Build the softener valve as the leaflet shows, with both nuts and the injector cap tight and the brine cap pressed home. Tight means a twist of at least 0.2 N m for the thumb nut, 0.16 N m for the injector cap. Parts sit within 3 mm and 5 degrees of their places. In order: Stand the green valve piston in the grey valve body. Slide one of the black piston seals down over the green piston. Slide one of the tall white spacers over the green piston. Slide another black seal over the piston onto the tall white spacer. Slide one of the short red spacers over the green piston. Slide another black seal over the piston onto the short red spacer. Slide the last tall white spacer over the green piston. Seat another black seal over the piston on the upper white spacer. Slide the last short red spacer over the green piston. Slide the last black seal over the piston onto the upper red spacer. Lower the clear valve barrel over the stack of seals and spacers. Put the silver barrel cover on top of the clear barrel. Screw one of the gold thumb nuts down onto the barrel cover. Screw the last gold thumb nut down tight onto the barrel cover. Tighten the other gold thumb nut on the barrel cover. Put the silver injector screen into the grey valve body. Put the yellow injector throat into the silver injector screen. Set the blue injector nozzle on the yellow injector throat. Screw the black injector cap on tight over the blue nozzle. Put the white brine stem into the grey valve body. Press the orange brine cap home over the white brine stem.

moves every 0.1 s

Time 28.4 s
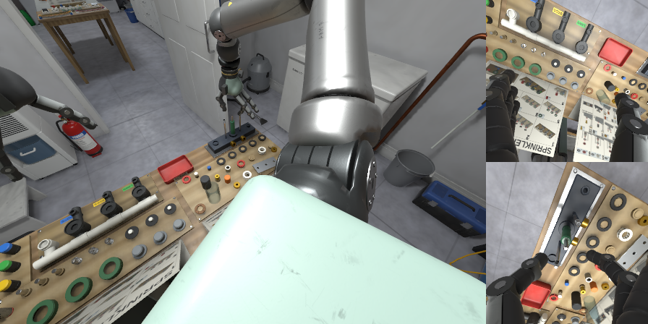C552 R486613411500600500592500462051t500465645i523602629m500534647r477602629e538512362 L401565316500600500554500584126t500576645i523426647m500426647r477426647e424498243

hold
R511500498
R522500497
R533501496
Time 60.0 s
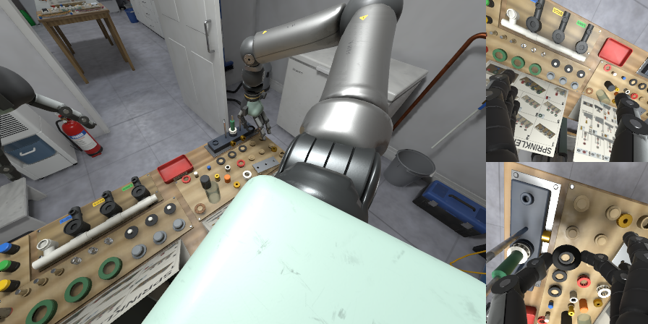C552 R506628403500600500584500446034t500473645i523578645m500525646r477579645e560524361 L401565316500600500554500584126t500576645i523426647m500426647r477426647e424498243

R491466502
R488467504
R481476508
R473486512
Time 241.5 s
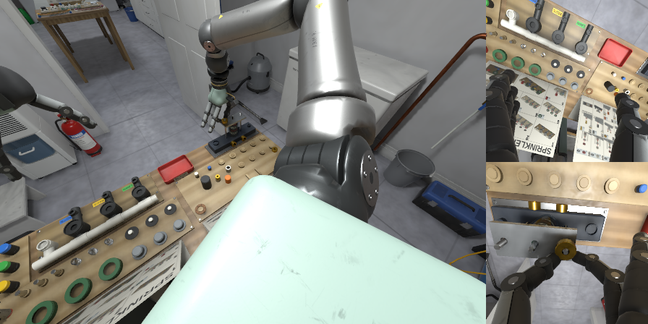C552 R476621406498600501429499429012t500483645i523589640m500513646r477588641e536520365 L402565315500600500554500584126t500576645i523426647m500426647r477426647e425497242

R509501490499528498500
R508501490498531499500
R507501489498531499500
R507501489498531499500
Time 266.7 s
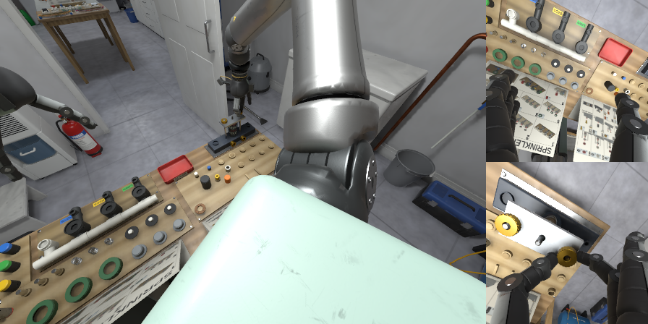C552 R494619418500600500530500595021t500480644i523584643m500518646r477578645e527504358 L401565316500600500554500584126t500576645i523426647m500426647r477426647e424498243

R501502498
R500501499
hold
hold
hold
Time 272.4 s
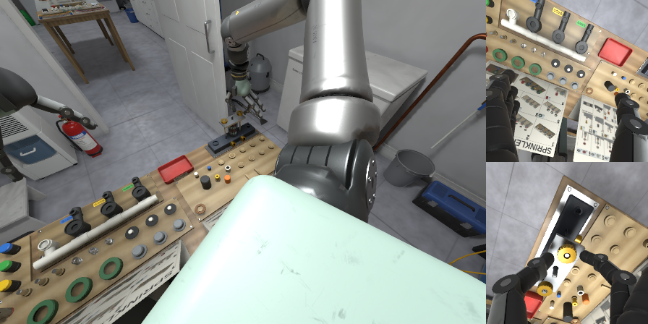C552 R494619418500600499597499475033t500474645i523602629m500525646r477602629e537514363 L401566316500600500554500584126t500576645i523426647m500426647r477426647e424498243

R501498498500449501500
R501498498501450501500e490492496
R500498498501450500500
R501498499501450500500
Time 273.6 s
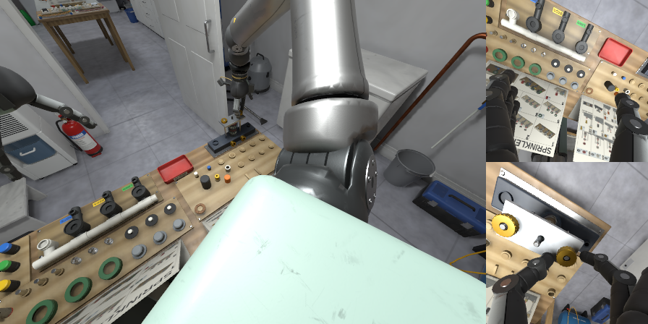C552 R494620418500600500530500595033t500474645i523602629m500525646r477602629e527504359 L401565316500600500554500584126t500576645i523426647m500426647r477426647e424498243

R500502498
hold
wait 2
R500498499t500503500m500497500
R500497499t500505500m500496500
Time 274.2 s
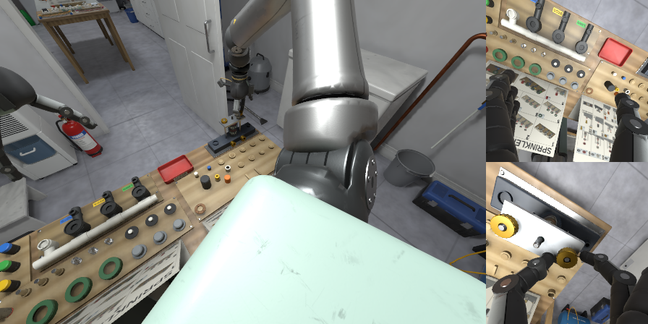C552 R494621418500600500530500595033t500474645i523602629m500524646r477602629e527505359 L401565316500600500554500584126t500576645i523426647m500426647r477426647e424498243

hold
Rt500505500m500496500
Rt500504500m500496500
R501499499501501500500t500503499i500499501m500496499r500499501
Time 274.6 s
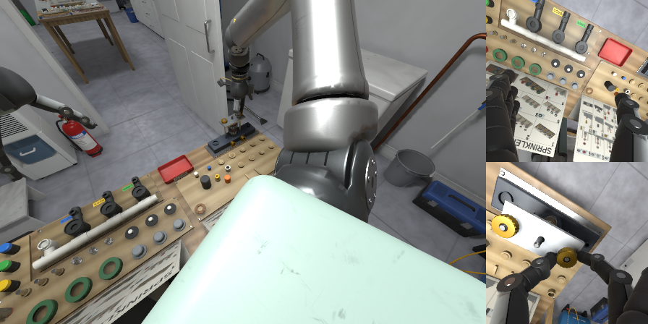C552 R494621418500600500530500595024t500479645i523602629m500520646r477602629e528505359 L401565316500600500554500584126t500576645i523426647m500426647r477426647e424498243

R501499499500508500500t500506498i500496503m500491497r500496503
R500498499500516500500t500510496i500494505m500485494r500494505
R500498499500526500500i500494505m500486495r500494505
R500498498500533500500t500511496i500494505m500486495r500494505
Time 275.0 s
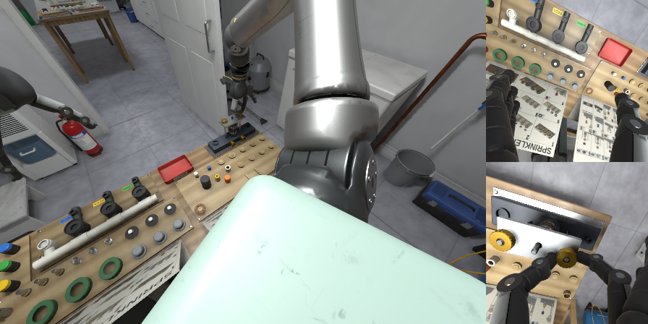C552 R494621418500600500557500582021t500479644i523597634m500518646r477597634e529506360 L401565316500600500554500584126t500576645i523426647m500426647r477426647e424498243

R500498498500536500500i500494505r500494505
R500498498500537500500i500493505r500493505
R500498498500537500500i500493504r500493504
R500498498500537500500i500493504r500493504
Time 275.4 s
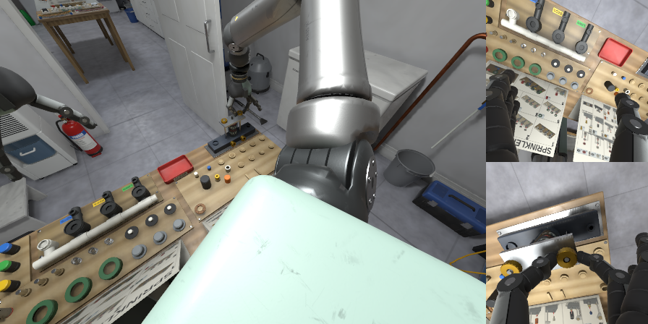C552 R494621418500600500592501539021t500480644i523589639m500518646r477589639e533509361 L401565316500600500554500584126t500576645i523426647m500426647r477426647e424498243

R500498498500537500500t500510497i500493504m500486495r500493504
R501498499500537500500i500493504r500493504
R500498499500536500500i500493504r500493504
R500498498500537499500i500493503r500494503
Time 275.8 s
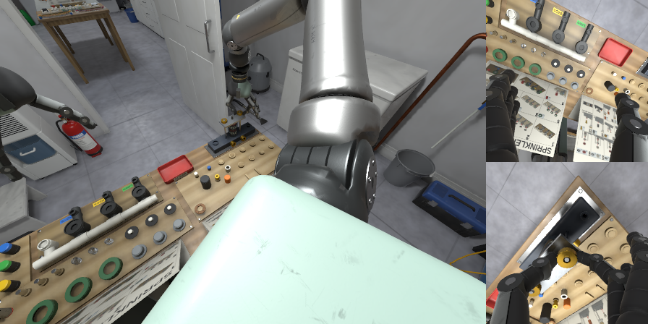C552 R494621418500600500599500484021t500480645i523581643m500519646r477581644e537513363 L401565316500600500554500584126t500576645i523426647m500426647r477426647e424498243

R500498498500537499500e504512505
R500498498500537500500
R501498498500536500500
R501498498500536500500
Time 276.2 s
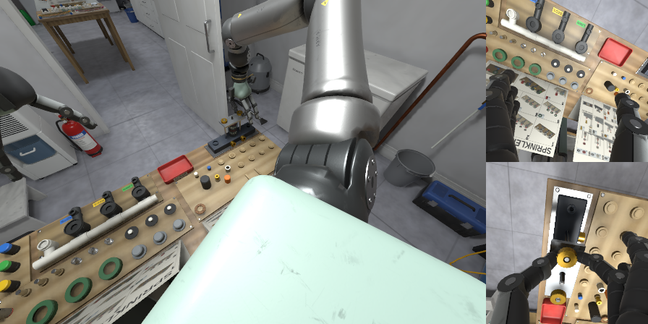C552 R494621418500600500579500439021t500480645i523577645m500519646r477579645e540518364 L401565316500600500554500584126t500576645i523426647m500426647r477426647e424498243

R501498498500537500500
R501498498500537500500
R501498498500537500500
R500498498500537500500
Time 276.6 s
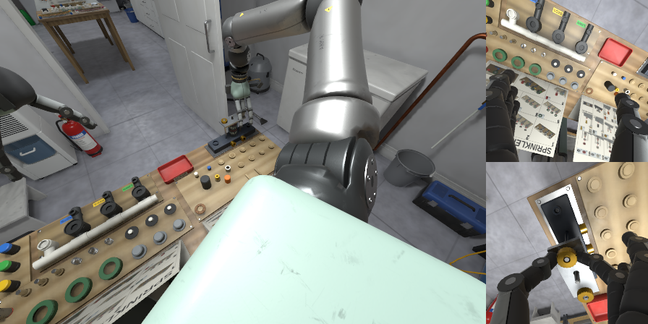C552 R494621418500600500535500406021t500480645i523577645m500519646r477579645e542521365 L401565316500600500554500584126t500576645i523426647m500426647r477426647e424498243

R500498498500537500500
R501498498500535500500
R501498498500529500500
R500498497500521500500
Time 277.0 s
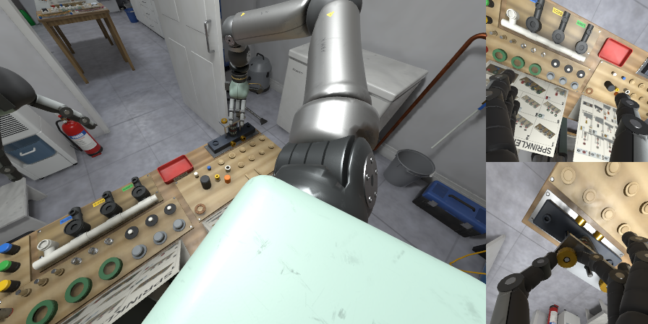C552 R494621418499600500481500402021t500480645i523577645m500519646r477579645e543524366 L401565316500600500554500584126t500576645i523426647m500426647r477426647e424498243

R500498497500511500500
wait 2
Rt500508497m500489496r500499500
Rt500503499m500496499
Rt500499500m500501500r500501500
R501498498r500501500
Rm500501500
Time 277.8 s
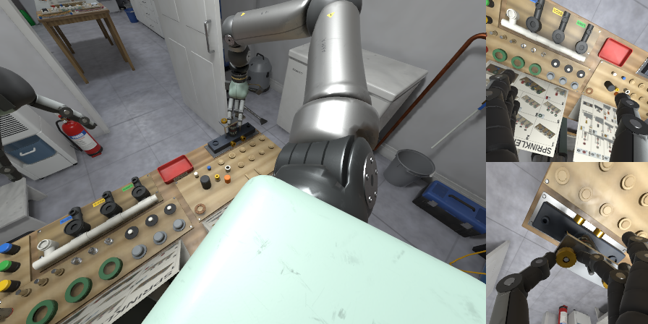C552 R494621418499600500475499403025t500477645i523577645m500520646r477579645e544524366 L401565316500600500554500584126t500576645i523426647m500426647r477426647e424498243

Rt500499500m500501500
Rt500497500i500502499m500503500r500501499
Rt500496500m500504500
Rm500503500
Ri500510495m500502500r500510495
R500498498i500513493m500502500r500513492
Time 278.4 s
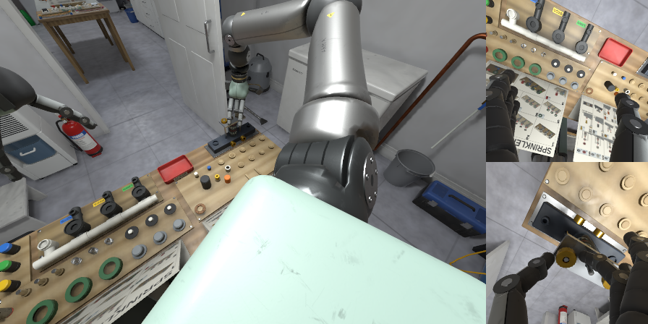C552 R494621418499600500475499403031t500474645i523579644m500523646r477580644e544524366 L401565316500600500554500584126t500576645i523426647m500426647r477426647e424498243

R501494499i500517490r500514492
R501490499500498500500i500512492r500513491
R501492499500490500500i500510493r500510493
R501496498500478500500i500507494r500508494
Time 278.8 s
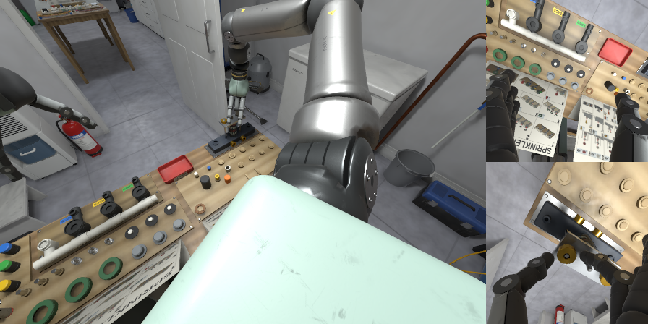C552 R494619418499600499478499402033t500473645i523596635m500525646r477596635e543523366 L401565316500600500554500584126t500576645i523426647m500426647r477426647e424498243

R501498498501465500500i500506496r500505496e494496500
R500498498501454500500
R500499499500450500500r500501499
R500498499500450500500
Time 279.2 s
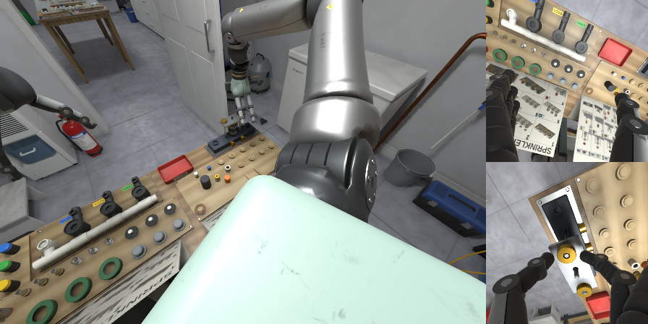C552 R494618418500600499543500410034t500473645i523602629m500525646r477602629e541519365 L401565316500600500554500584126t500576645i523426647m500426647r477426647e424498243

R501498498501449500500
R501498498501449500500
R501499499500449500500r500502498e490492498
R500499499500449500500
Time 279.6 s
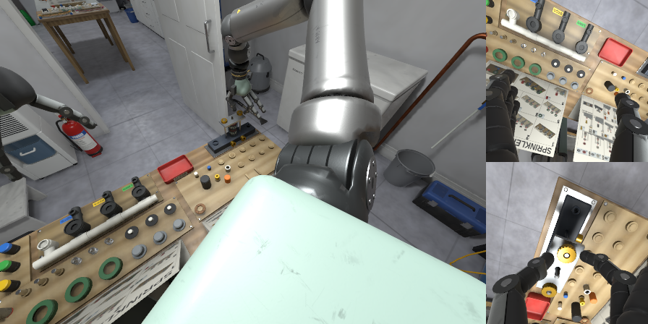C552 R494618418500600500594500466034t500473645i523602629m500525646r477601631e538514363 L401565316500600500554500584126t500576645i523426647m500426647r477426647e424498243

R500499499500450501500
R500498498500450501500
R501498498500449500500
R501498498501449500500
